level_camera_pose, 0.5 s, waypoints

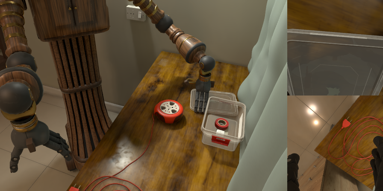R -297 595 432, 0 100 0, 92 0 40, 126, tips 0 -75 145, 23 74 147, 0 74 147, -23 74 147. L 309 853 999, 0 100 -1, 18 1 98, 126, tips 0 99 128, 23 -99 131, 0 -98 131, -23 -98 131. Camera 852, 0 63 77, 100 0 0
R426649358500600500592500540126t500500500i500500500m500500500r500500500 L577713500500600499518501598126t500500500i500500500m500500500r500500500

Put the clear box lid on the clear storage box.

L577714500500600499518501598126t500494504i500503502m500503502r500503502
